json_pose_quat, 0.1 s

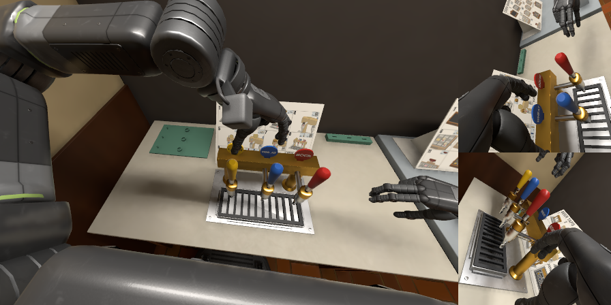R 251 -387 222, 14 38 -91, 31 86 40, 70, tips 15 5 125, 24 90 126, 7 89 126, -10 40 66, -21 39 60. L 299 -31 368, 0 -1 -100, -42 91 -1, 93, tips 15 8 124, 24 -100 126, 6 -102 125, -10 -40 66, -21 -39 59. Base. Head 7 52. Camera 75 7 623, 60 7 -80, 12 -99 0
{"right": {"position": [0.251, -0.387, 0.222], "rotation": [0.035, 0.171, 0.963, 0.204], "gripper": 0.070, "thumb": [0.015, 0.005, 0.125], "index": [0.024, 0.090, 0.126], "middle": [0.007, 0.089, 0.126], "ring": [-0.010, 0.040, 0.066], "little": [-0.021, 0.039, 0.060]}, "left": {"position": [0.299, -0.031, 0.368], "rotation": [0.001, 0.217, -0.976, 0.004], "gripper": 0.093, "thumb": [0.015, 0.008, 0.124], "index": [0.024, -0.100, 0.126], "middle": [0.006, -0.102, 0.125], "ring": [-0.010, -0.040, 0.066], "little": [-0.021, -0.039, 0.059]}, "base": [0.000, 0.000, 0.000], "head": [0.119, 0.902]}

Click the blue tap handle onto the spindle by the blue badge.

{"right": {"position": [0.251, -0.387, 0.223], "gripper": 0.096, "thumb": [0.015, -0.011, 0.123], "index": [0.024, 0.102, 0.125], "middle": [0.007, 0.105, 0.125]}, "left": {"position": [0.314, 0.006, 0.372], "rotation": [0.001, 0.217, -0.976, -0.001], "gripper": 0.096, "thumb": [0.015, 0.011, 0.123], "index": [0.024, -0.105, 0.125], "middle": [0.006, -0.106, 0.125]}, "head": [0.116, 0.902]}
